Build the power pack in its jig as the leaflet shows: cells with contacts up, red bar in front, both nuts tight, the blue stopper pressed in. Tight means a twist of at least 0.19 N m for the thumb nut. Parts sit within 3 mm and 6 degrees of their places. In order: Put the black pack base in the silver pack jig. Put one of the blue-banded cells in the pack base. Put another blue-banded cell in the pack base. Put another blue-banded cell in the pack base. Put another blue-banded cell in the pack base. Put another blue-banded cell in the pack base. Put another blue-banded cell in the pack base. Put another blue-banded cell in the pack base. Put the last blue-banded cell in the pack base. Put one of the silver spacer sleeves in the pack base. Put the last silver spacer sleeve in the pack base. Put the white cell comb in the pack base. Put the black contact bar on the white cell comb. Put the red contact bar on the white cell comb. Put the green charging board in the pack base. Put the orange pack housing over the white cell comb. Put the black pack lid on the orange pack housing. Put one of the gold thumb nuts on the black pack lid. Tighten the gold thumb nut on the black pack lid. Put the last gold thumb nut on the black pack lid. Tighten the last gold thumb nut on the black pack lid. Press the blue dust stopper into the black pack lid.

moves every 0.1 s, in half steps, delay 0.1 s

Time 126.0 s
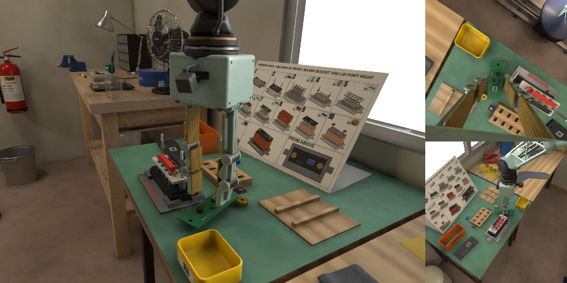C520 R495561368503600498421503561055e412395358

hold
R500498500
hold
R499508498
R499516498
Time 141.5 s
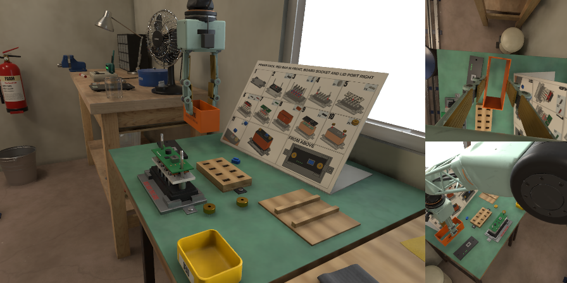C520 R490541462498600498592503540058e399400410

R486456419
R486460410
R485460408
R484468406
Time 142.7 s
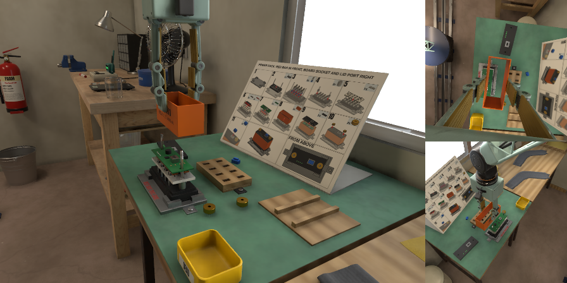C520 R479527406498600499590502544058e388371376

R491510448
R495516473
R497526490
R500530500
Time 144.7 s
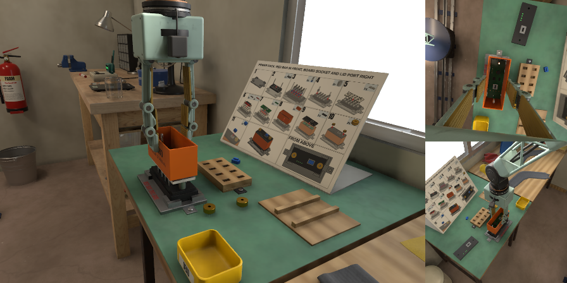C520 R476546394497600498589503546058e396378372

R500522500
R500522500
R499518498
R499510498
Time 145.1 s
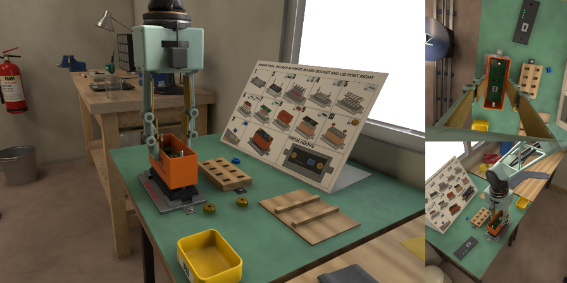C520 R476551394497600498589503546058e398380373

hold
hold
R501502502
R501504502
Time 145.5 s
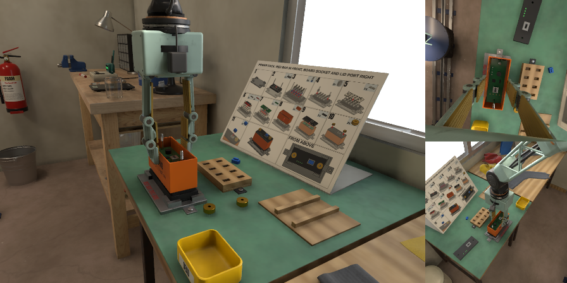C520 R476552394498600498589503546058e398381373

R501506502
R500506500
R500508500
R500508500
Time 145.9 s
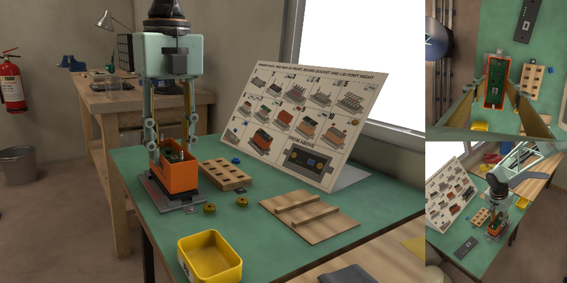C520 R477553394498600498589503546058e399382373

R500504500
hold
hold
R500502500500500500515
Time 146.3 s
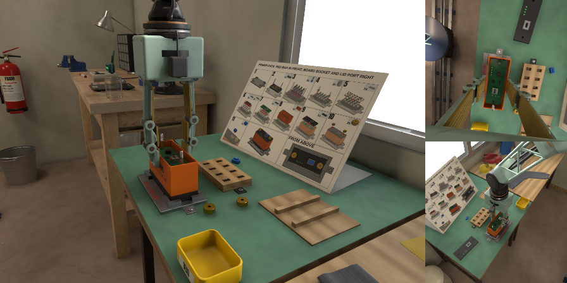C520 R477554394498600498589503546058e399382373

hold
hold
hold
hold
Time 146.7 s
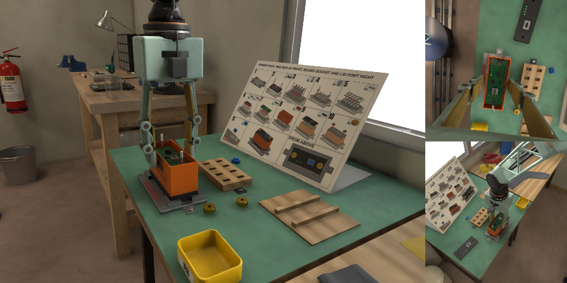C520 R477554394498600498589503546074e400382373

hold
R500482500
R500464500
R500448500
R501444502
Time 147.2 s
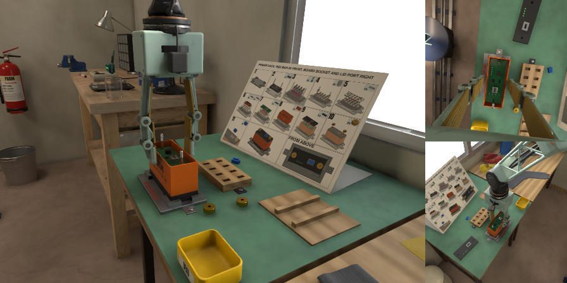C520 R476551394498600498589503546074e398380373

R499444507
R498448517
R490468546
R483488575
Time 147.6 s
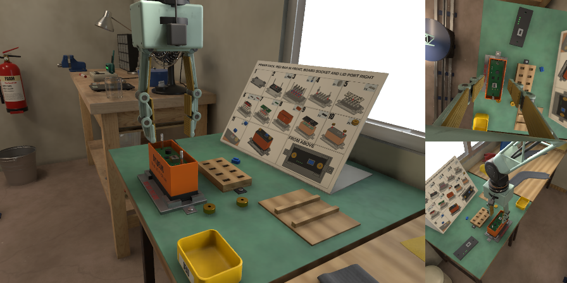C520 R476539396498600498589502545074e392374372

R480504594
R480508599
R483516600501502502500
R486528598503504501500
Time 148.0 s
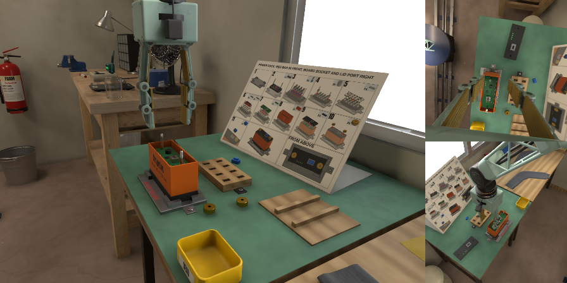C520 R473538414498600497589503545074e390375383

R493540592502506499500
R493548585502508499500
R493552585504508500500
R492550583504508500500
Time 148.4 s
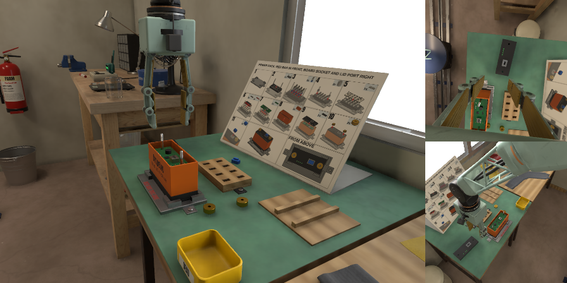C520 R471546434497600497591504541074e391382396

R492544574504506498500
R492542561504506498500
R495536541504504498500
R498532522
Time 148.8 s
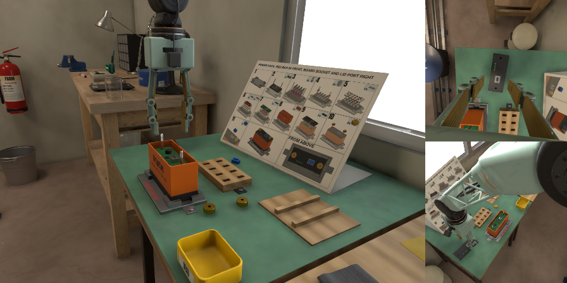C520 R469555449497600497593504536074e393391407

R499532507
R498530501
R500534500
R502534499
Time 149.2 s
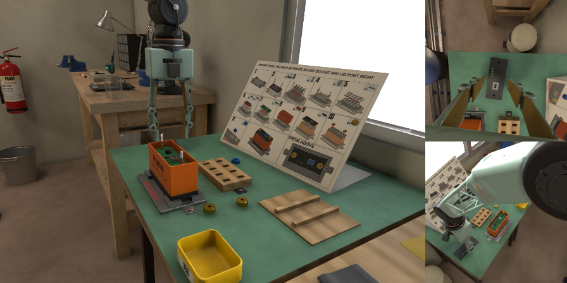C520 R468562452497600498593504536074e395395410

R502530499
R500528500
R500518500
hold
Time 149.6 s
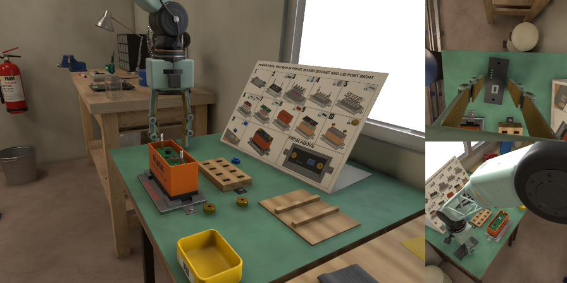C520 R469569452497600498593503536074e398399411

hold
hold
R500500500500500500477
hold
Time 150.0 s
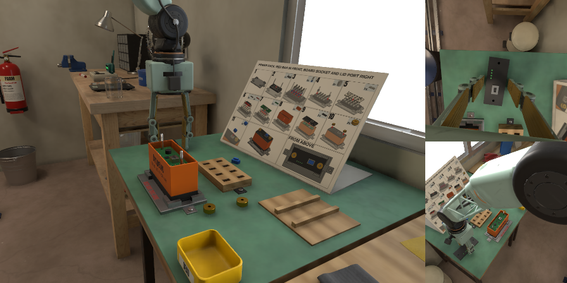C520 R469570452497600499593503536074e398400411

hold
hold
hold
hold
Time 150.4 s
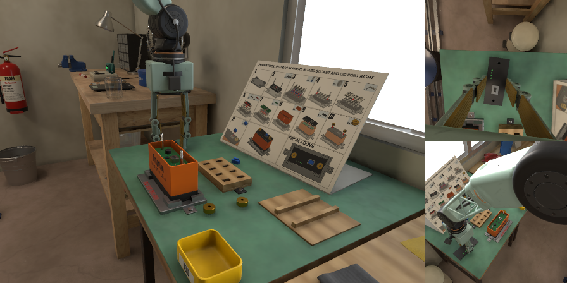C520 R469570452497600499593503536059e398400411

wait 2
R500482500
R500464500
R499446498
R501444497
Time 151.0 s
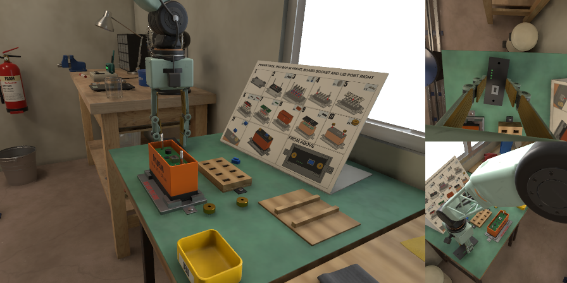C520 R469566452497600499593503536059e397397410

R502440490
R500440479
R501438459
R501434438
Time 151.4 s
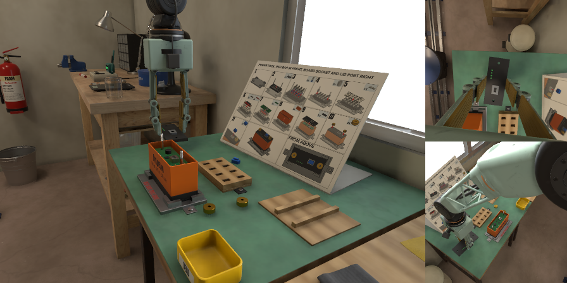C520 R469554450498600499593502536059e392389406

R504432423
R508436417
R510454408496498502500
R513472400496494502500
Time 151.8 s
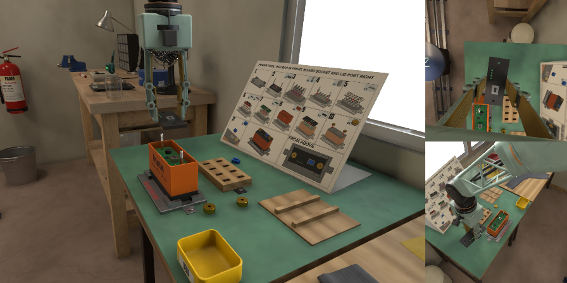C520 R469540435498600500593502536059e388378394

R517488396496492502500
R520496397496492502500
R521498398498492501500
R519500404498492501500
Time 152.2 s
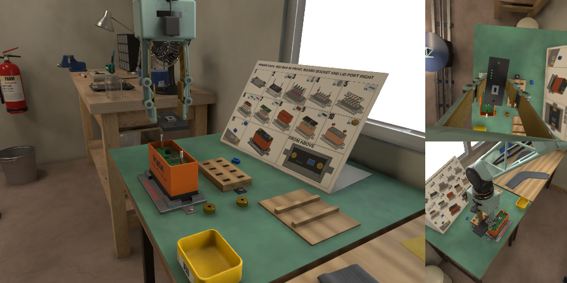C520 R473536414498600499591503541059e389374382

R516502419497494499500
R514504441497496499500
R508508464
R504512482
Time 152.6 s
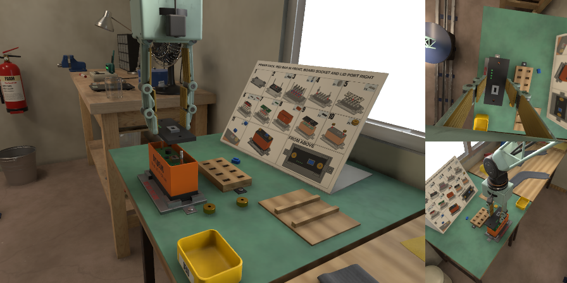C520 R476536396497600500589503545059e391373372

R502518495
R500518500
R500512500
R500504500
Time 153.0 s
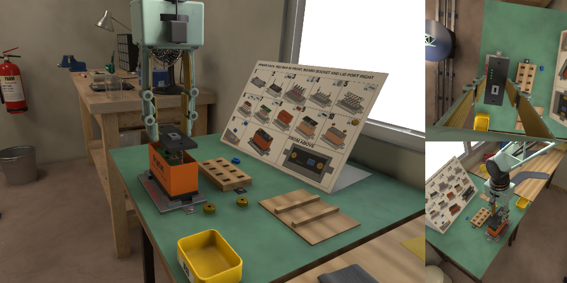C520 R476540394497600498589503545059e393374371

hold
hold
R501504502500498500500
R501508502
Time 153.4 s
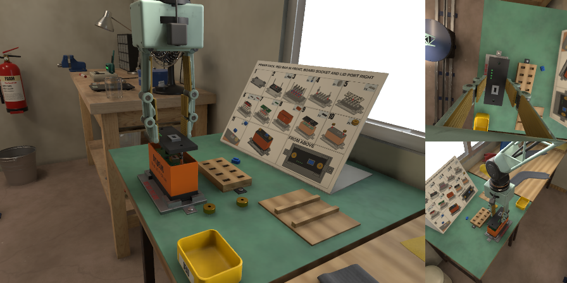C520 R476540394498600498589503545059e393375371

R501510502
R500508500
R500506500
R498506501
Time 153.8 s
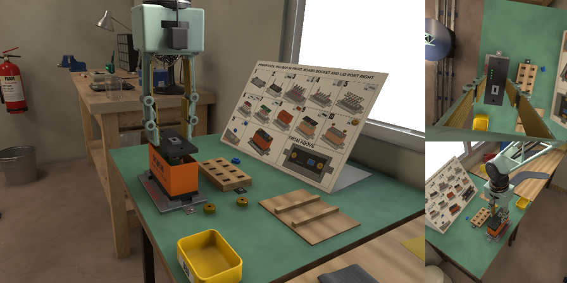C520 R477542394497600498589503546059e394376372

hold
hold
hold
R500506500
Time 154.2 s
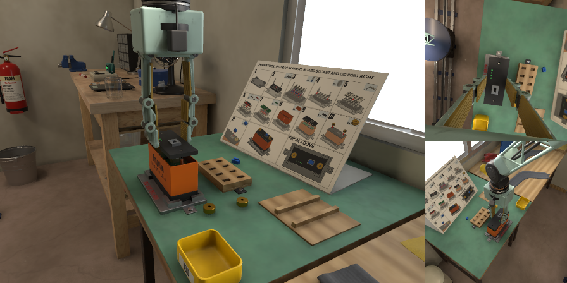C520 R476543395498600498589503546059e394376372

R499510498
R500514500
R500512500
R502512499
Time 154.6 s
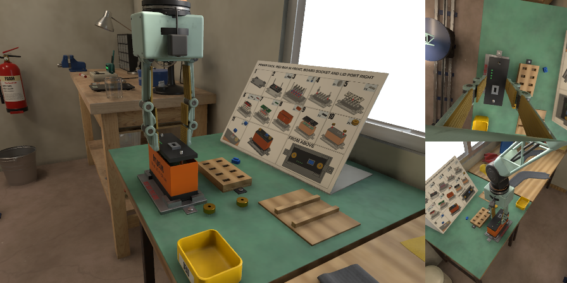C520 R476545394497600498589503546059e395377372

R500510500
R500508500
R500508500
hold
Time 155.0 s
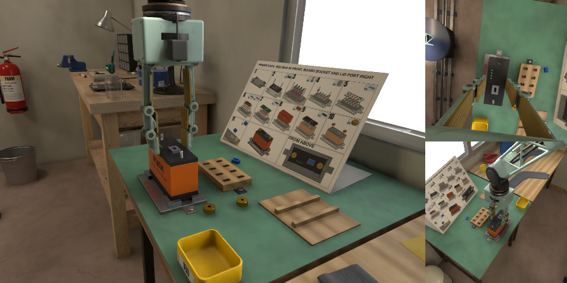C520 R476547394497600498589503546059e396378372

hold
R500502500
R500502500500500500515
R500500500
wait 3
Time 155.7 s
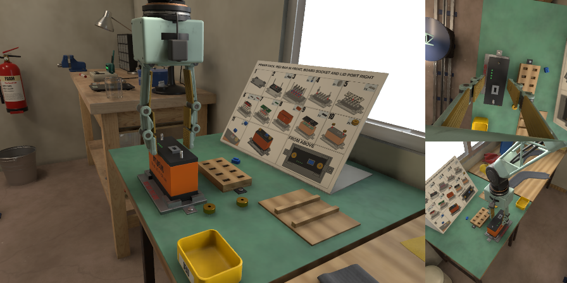C520 R476547394497600498589503546074e396378372

hold
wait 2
R500484500
R500464500500500500464
R505448497500496500500
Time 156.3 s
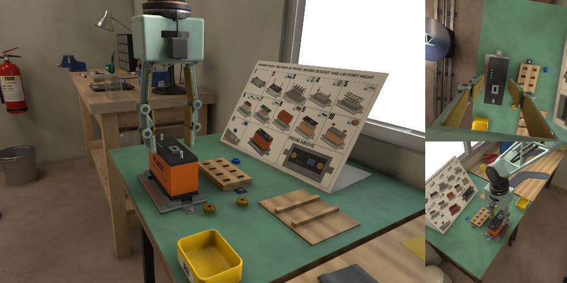C520 R477545394497600498589503546074e396378372

R513446495500490500500
R519466492500478500500
R520486491498468501500
R524500490498464501500
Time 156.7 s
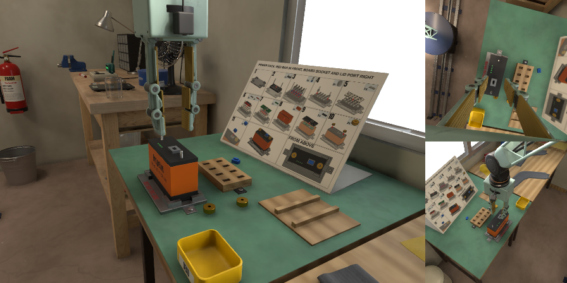C520 R479536393498600498583503556044e392373370

R526502489500464500500
R527504488500464500500
R527504488500464500500
R526504489500464500500
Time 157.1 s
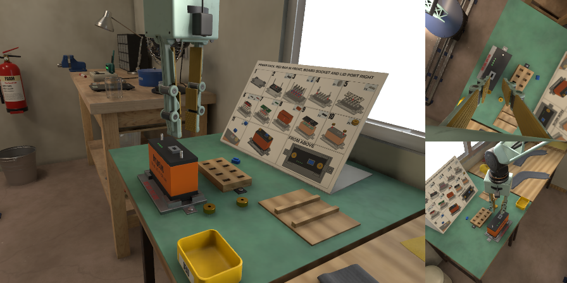C520 R484536391498600497565503576038e395376369

R525502487501464497500
R526506489501466497500
R525506487499466498500
R527504488499464498500
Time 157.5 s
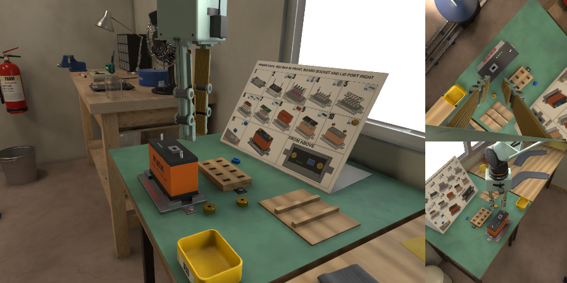C520 R489537389499600497542503591038e398379368

R527502490500464500500
R526502489500464500500
R528506489499464498500
R527504488499464498500
